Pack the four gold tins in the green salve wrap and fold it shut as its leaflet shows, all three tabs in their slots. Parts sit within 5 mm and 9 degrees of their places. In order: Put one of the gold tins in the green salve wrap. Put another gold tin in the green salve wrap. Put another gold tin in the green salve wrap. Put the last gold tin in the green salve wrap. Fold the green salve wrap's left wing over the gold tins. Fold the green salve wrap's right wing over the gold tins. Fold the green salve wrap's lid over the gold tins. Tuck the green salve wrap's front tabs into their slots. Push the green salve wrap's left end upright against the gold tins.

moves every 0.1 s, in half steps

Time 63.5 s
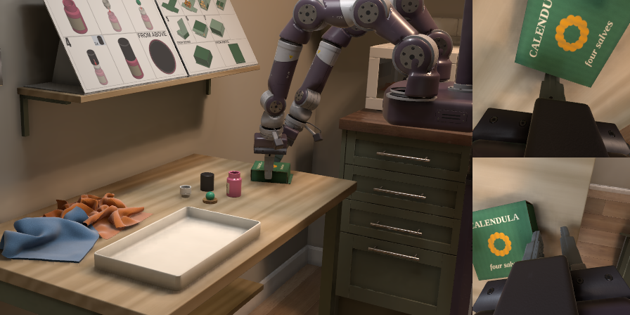C514 R537630760461592504517503599030e593516760 L530631723499599515600501501000e555509704

R506494519 L497492478
R505474521500498500500 L500472475500498500500
R505456521 L504458476500496500500
R505468515 L503468486
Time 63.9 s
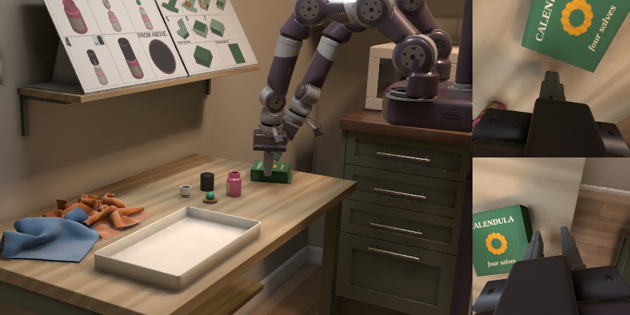C514 R538625765461592504516503599030e595511763 L530626718499599515600501502000e555505700

hold
R502500501 L502498501
hold
R503492503500500500540 L503494497500500500540
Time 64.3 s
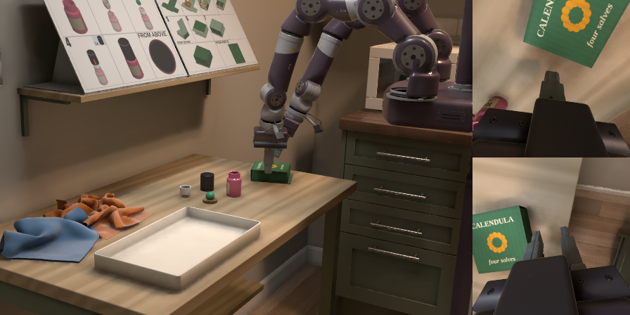C514 R538624765461592504516503599030e595510763 L530625718499599515600501503000e556503700

R508466513 L507466486500500500540
R511442523 L512440472500500500540
R512434527 L513434469500500500530
R512440527 L511440470
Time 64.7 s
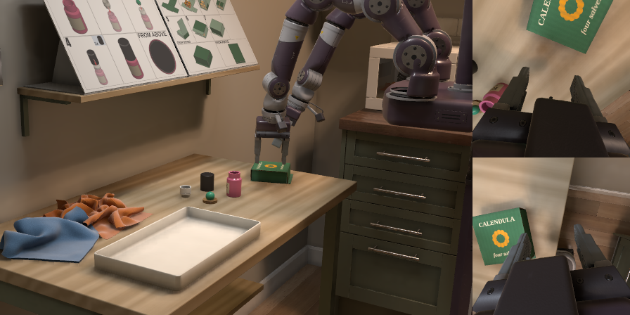C514 R539615769461592503516503599070e597501766 L531617714498599516600501503067e559494696

R510448525500500500500 L507448473
R508458520 L507458479
R504476512 L506474489
R502492505
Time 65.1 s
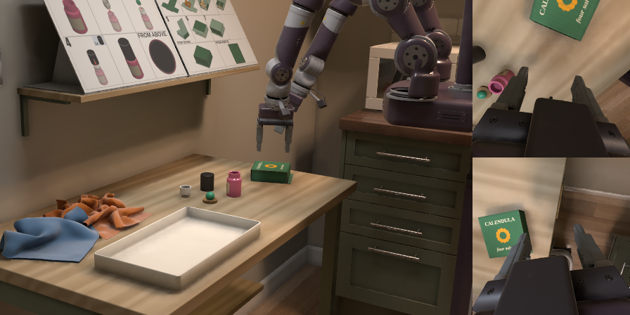C514 R540605773460592503516503599070e599492769 L532606709498599516600501502070e563487692

hold
L503500499
hold
R504498499
